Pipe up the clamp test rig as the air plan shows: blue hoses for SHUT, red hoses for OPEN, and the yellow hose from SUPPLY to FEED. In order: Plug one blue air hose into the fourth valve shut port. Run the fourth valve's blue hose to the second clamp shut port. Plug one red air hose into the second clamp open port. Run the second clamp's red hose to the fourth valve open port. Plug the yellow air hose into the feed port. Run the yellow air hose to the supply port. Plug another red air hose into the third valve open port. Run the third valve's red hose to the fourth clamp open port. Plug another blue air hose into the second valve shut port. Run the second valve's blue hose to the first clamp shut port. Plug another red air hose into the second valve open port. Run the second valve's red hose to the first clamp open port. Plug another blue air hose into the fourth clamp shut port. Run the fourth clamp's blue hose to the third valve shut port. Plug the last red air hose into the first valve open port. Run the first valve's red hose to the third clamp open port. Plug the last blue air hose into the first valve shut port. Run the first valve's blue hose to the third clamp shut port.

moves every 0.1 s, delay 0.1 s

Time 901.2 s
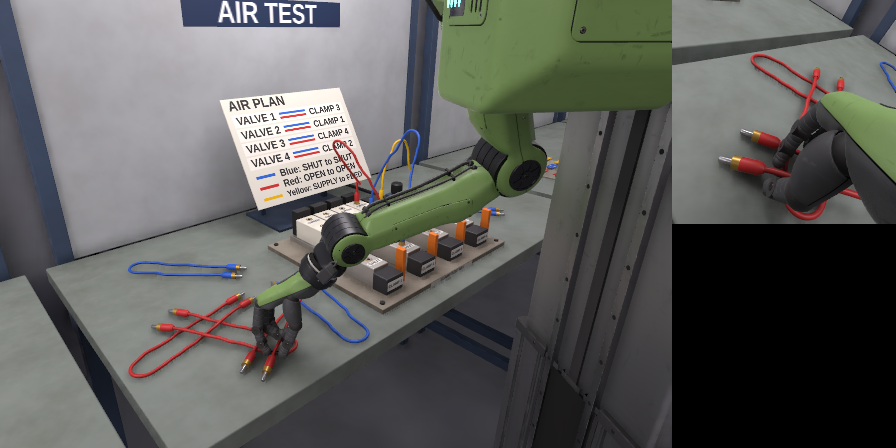C523 R477622406495597476404502529000t520534624i521562625m506533591r489544613e570548427

hold
Rt500507500i500492500
hold
hold
Ri500498500
hold
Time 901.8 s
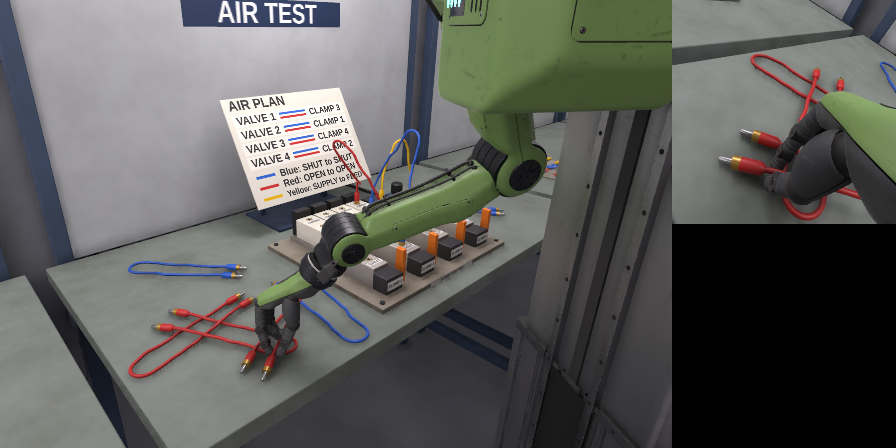C523 R477622406495597476404502529000t520538625i521556626m506533591r489544613e570548427

hold
hold
hold
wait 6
R500498500
R500496500
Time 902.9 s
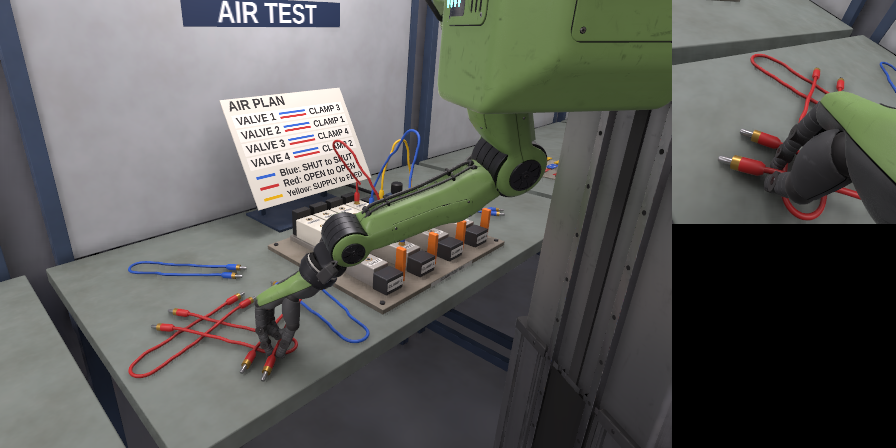C523 R477622406495597476404502529000t520538625i521556626m506533591r489544613e570548427

R500494500
R500493500
R500491500
R500491501
R500492501
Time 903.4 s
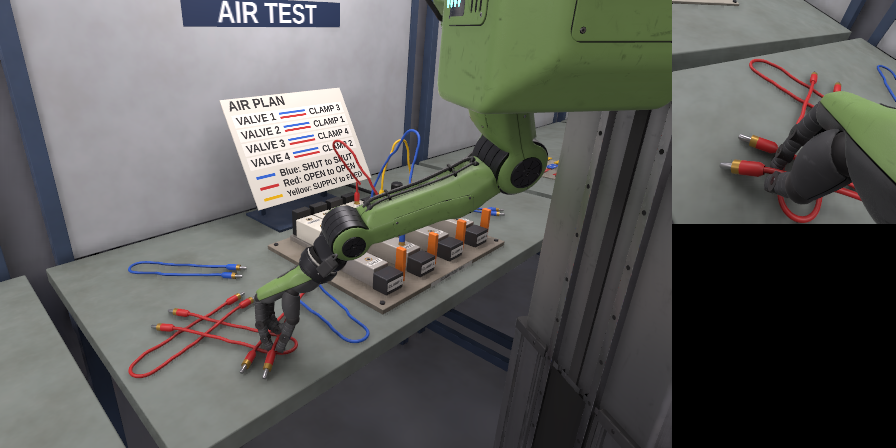C523 R477619406495597476404502529000t520538625i521556626m506533591r489544613e571547429

R501493501
R500494501
R500496501
R501497501
R501497501
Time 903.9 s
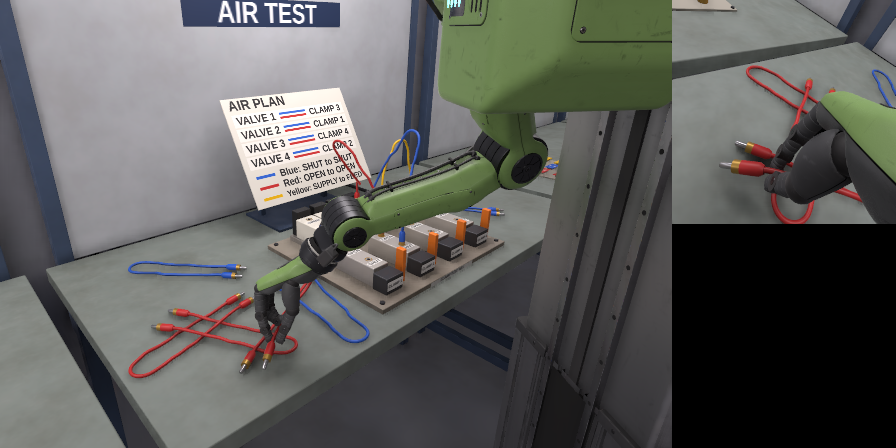C523 R477616407494597477404502530000t520538625i521556626m506533591r489544613e571546431

hold
R500499500
hold
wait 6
R500498502501500499500
R500495504502499499500
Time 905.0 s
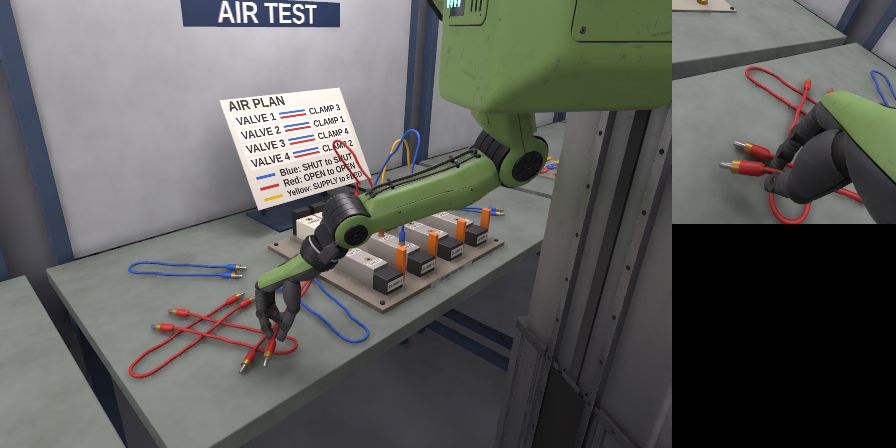C523 R478615407494597477404502530000t520538625i521556626m506533591r489544613e571545431

R500493505503499499500
R501492506504498498500
R500489508505497498500
R500487510506497497500
R501485512507497496500
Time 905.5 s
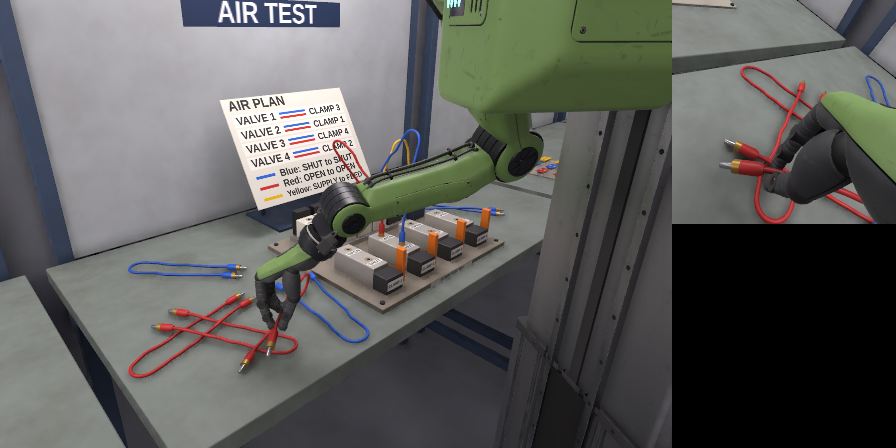C523 R478611411498598482404503527000t520538625i521556626m506533591r489544613e571544436

R501483513508496496500
R500481515509496496500
R500480516509496496500
R499479515510496496500
R498479515510496496500
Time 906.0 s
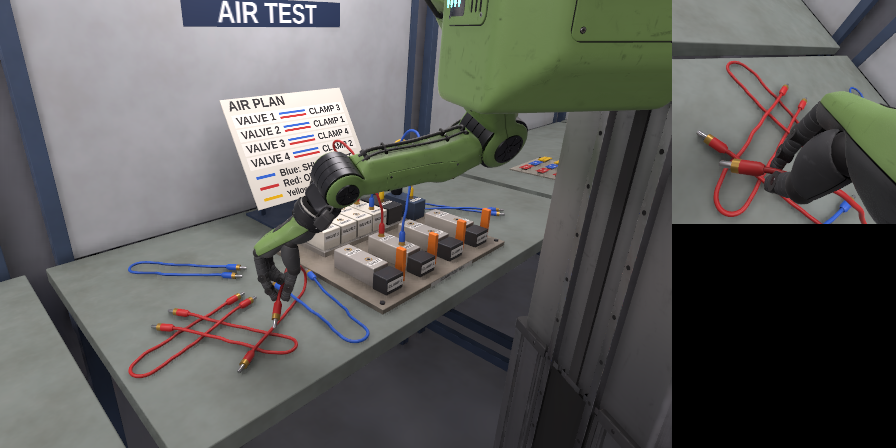C523 R478601419505600498402506521000t520538625i521556626m506533591r489544613e567540445

R497478515510496497500
R496478515510497497500
R495479515510497497500
R495480515510497497500
R495480516510497498500
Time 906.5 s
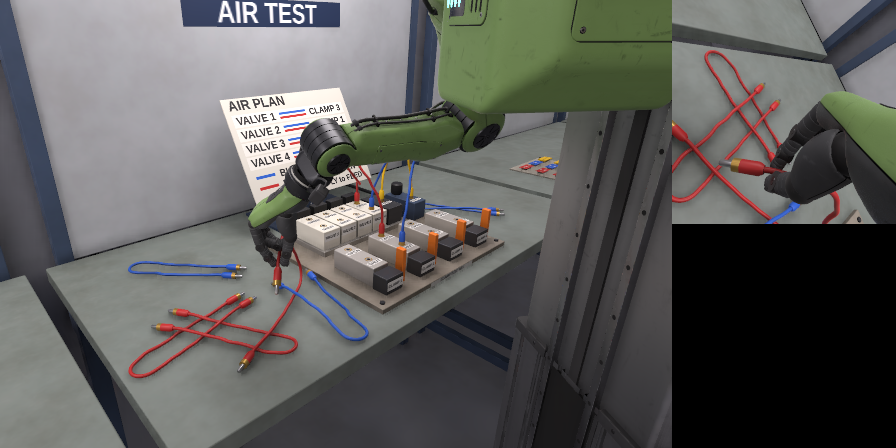C523 R477590428510598517402508516000t520538625i521556626m506533591r488544613e560536454

R494480516510497498500
R493480516511498498500
R493480517511499498500
R492480516510499498500
R492481516510499498500
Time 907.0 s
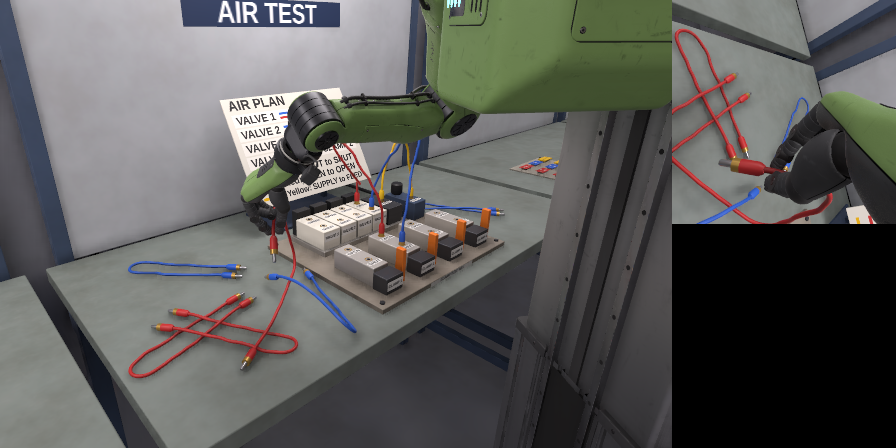C523 R474579437513592536401509513000t520538625i521556626m506533591r488545613e551531461

R492481516510499498500
R493482515509499498500
R493483513508499499500
R493484512507500499500
R493486511507500499500
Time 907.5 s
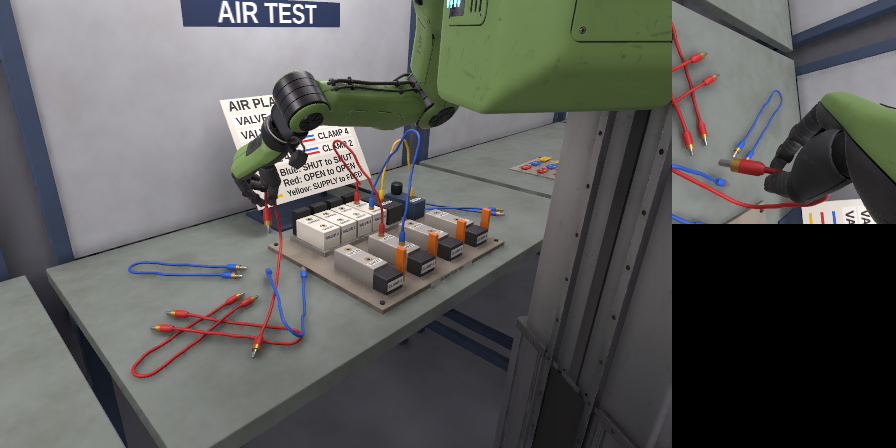C523 R470569446515585551401510512000t520538625i521556626m506533591r488545613e543528466

R494487510506500499500
R494488509506500499500
R495489508505500500500
R496491506504500500500
R496492505503500500500
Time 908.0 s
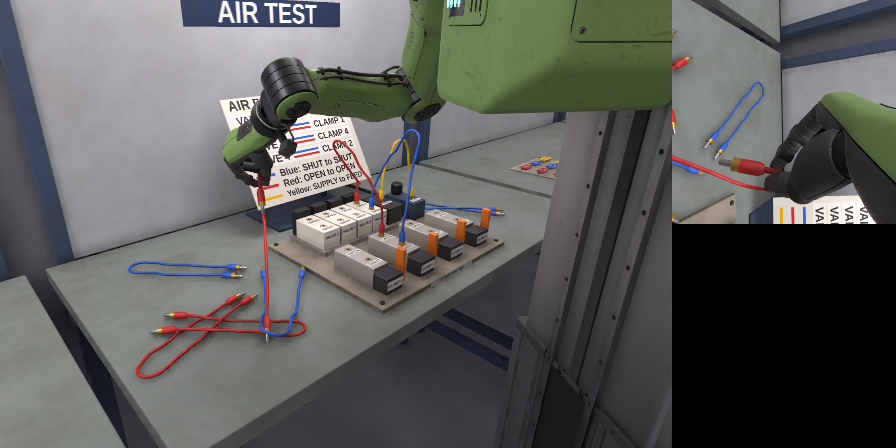C523 R466562451516578560401510514000t520538625i521556626m506533591r488545613e538526468

R497493504503500500500
R498495503
R499497502502500500500
hold
hold
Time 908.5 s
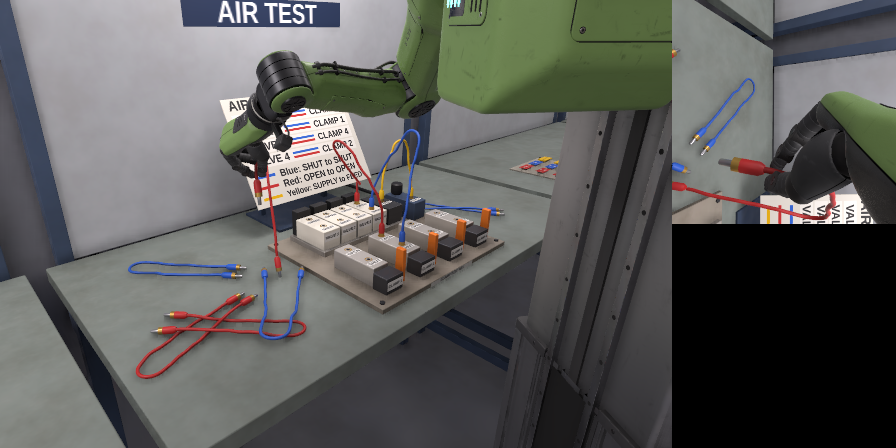C523 R465559453516576563401509514000t520538625i521556626m506533591r488545613e536524469

R500500500500500500500
hold
hold
hold
R500499499
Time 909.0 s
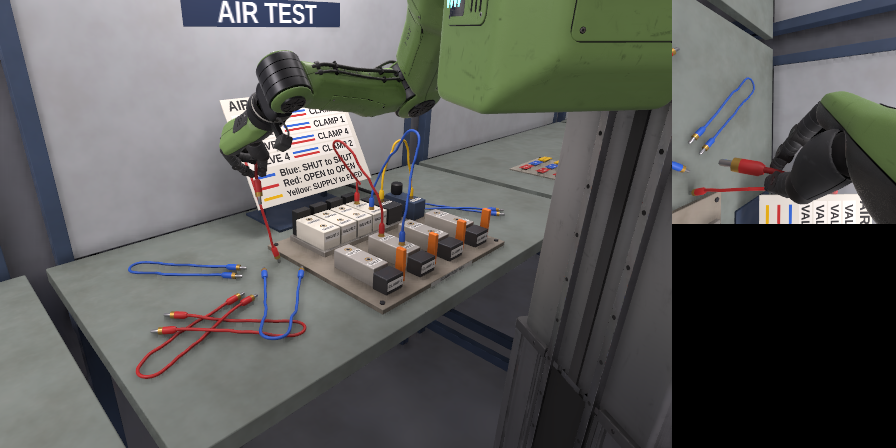C523 R465559454516576563401509514000t520538625i521556626m506533591r488545613e536524469

hold
hold
R500500500
hold
hold
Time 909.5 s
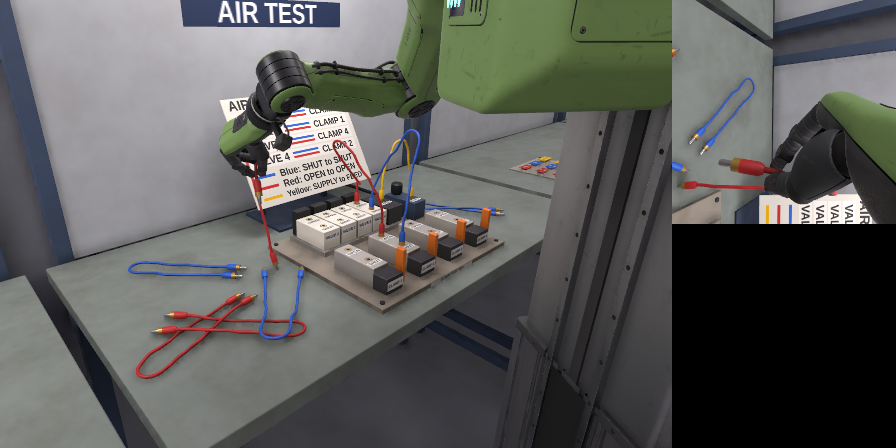C523 R465559453516576563401509514000t520538625i521556626m506533591r488545613e536524469

hold
R500497500
R500494500501500500500
R500490501502500500500
R499488502503501500500
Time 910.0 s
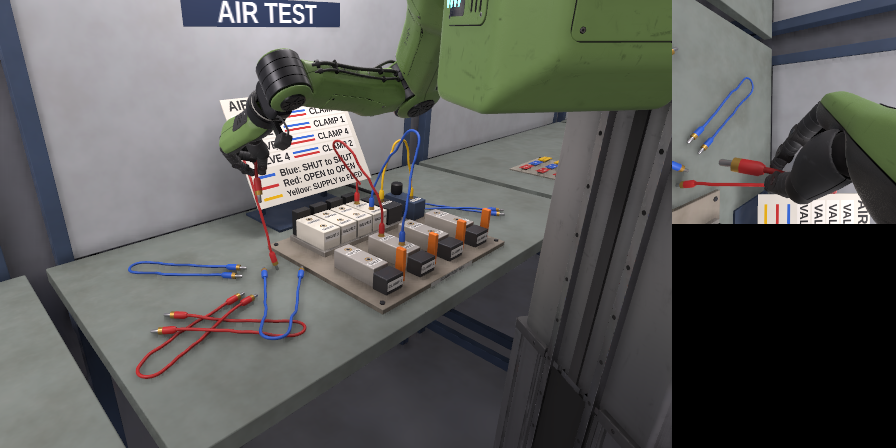C523 R465558454516575564401509514000t520538625i521556626m506533591r488545613e536524469

R498487503503502501500
R497486504504501501500
R492485506504500501500
R488486507504500502500
R486489510504501501500
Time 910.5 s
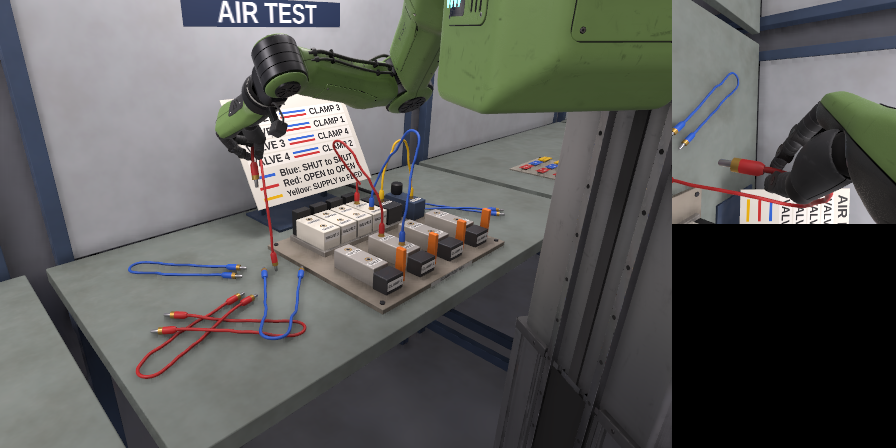C523 R463550456516572568401507516000t520538625i521556626m506533591r488545613e532522470

R486493513504502500500
R487496514503502500500
R488498514503502500500
R489499513
R490500510502500500500
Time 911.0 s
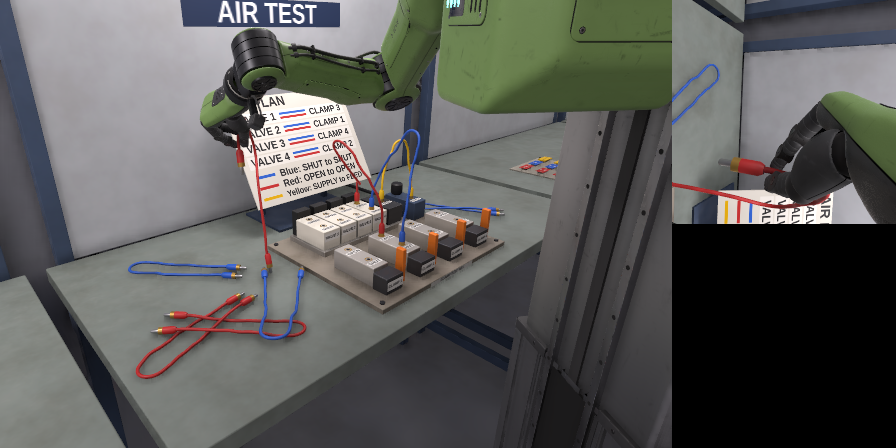C523 R456547462518568571402505519000t520538625i521556626m506533591r488545613e527521470

R491501508501500500500
R492502507
R494502505
R496501504
R497501504
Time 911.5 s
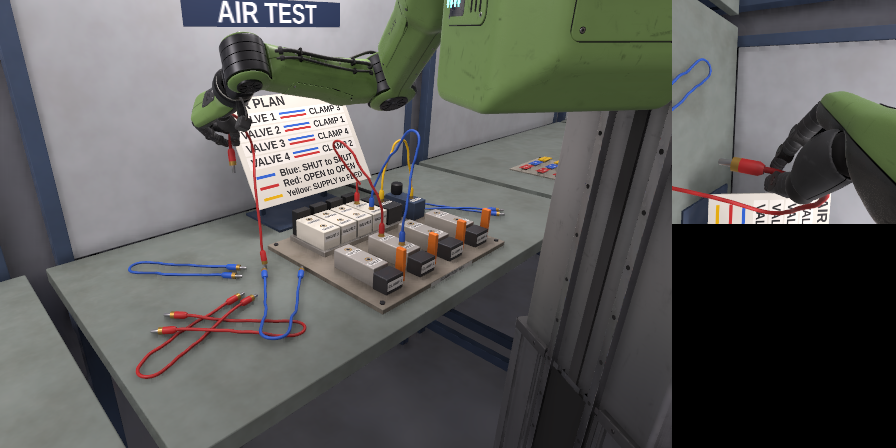C523 R451548467518567572402505520000t520538625i521556626m506533591r488545613e525522470

R497500503
hold
R500500500
hold
hold
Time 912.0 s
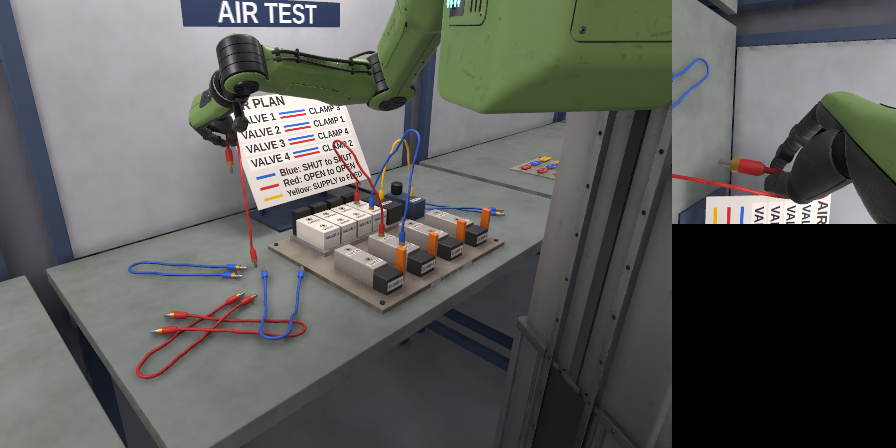C523 R449548468518567572402505520000t520538625i521556626m506533591r488545613e525521470

hold
hold
hold
hold
hold
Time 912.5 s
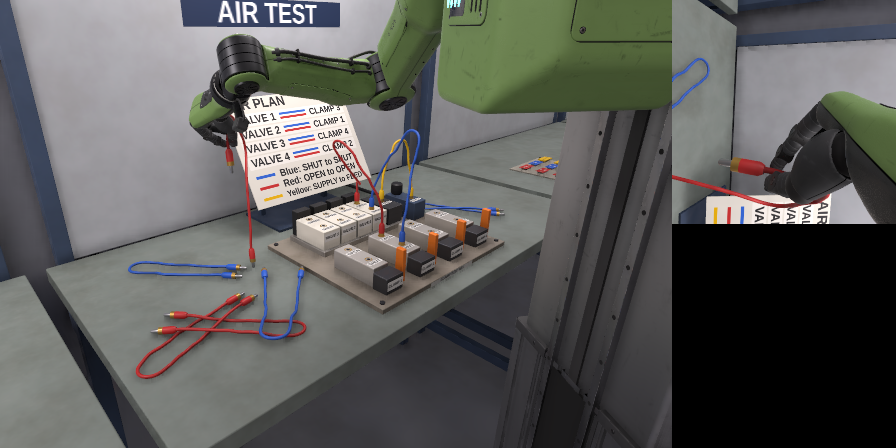C523 R450548468518567572402505520000t520538625i521556626m506533591r488545613e525521470

hold
hold
hold
hold
hold
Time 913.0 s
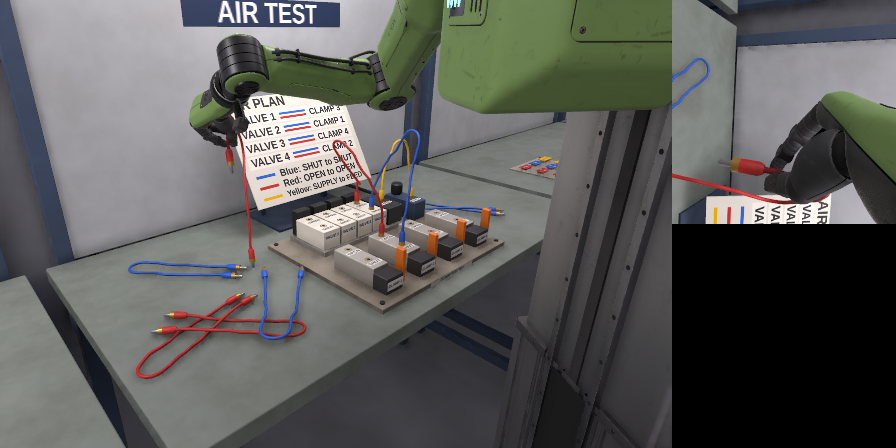C523 R450548468518567572402505520000t520538625i521556626m506533591r488545613e525521470

hold
hold
hold
hold
hold
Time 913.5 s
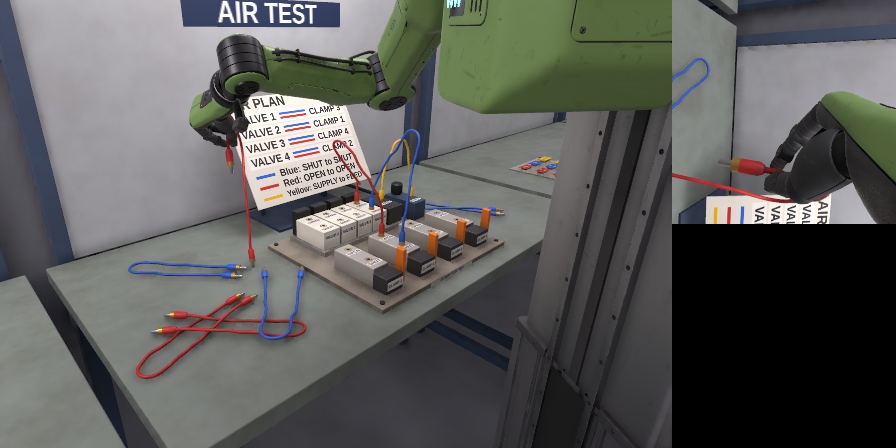C523 R450548468518567572402505520000t520538625i521556626m506533591r488545613e525521470

hold
hold
hold
hold
R501501501500501500500
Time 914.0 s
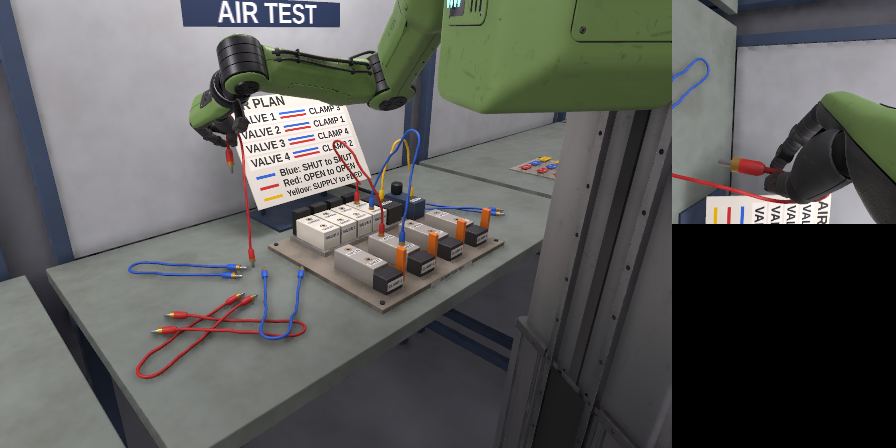C523 R450548468518567572402505520000t520538625i521556626m506533591r488545613e525521470

R503502503
R505504504501502500500
R506505505500503499500
R507506506500504499500
R508508507500504499500
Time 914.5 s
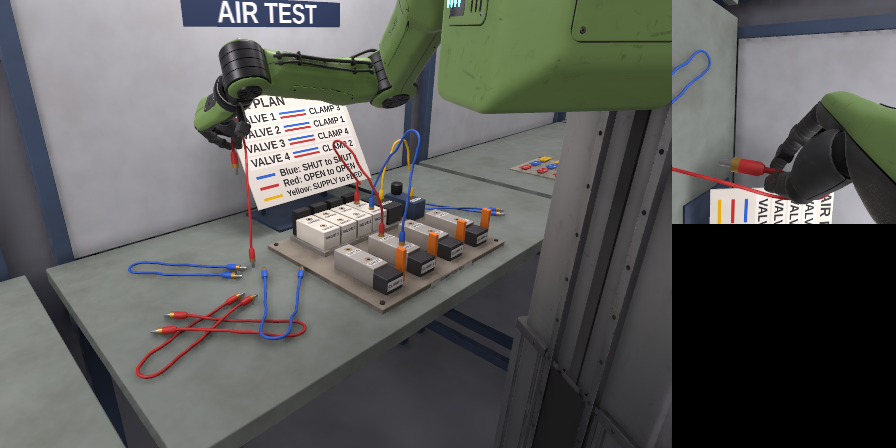C523 R452550470521566572403505524000t520538625i521556626m506533591r488545613e526520471

R510509508501504499500
R511510510501505499500
R512511511501506499500
R513512512501507499500
R514512512501507500500
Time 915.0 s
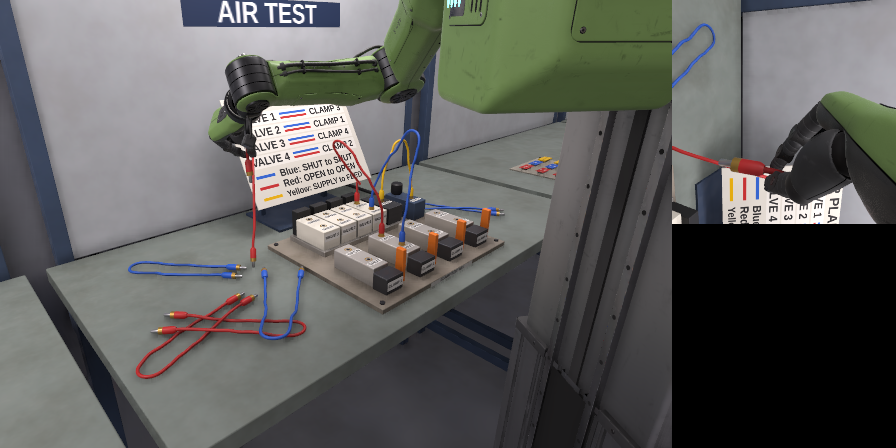C523 R458556475529565570406507533000t520538625i521556626m506533591r488545613e529518472

R514513512501506500500
R513513512501505499500
R513512513501506499500
R512512513501506500500
R512512513501505500500
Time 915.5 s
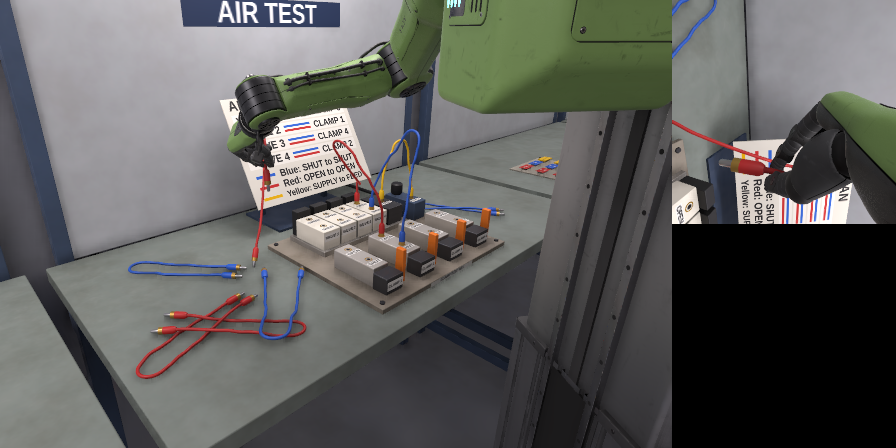C523 R465563482538563567411507544000t520538625i521556626m506533591r488545613e532516474

R513512513501505500500
R513512513501505500500
R512512513501505500500
R512512514501505500500
R512511514501504500500
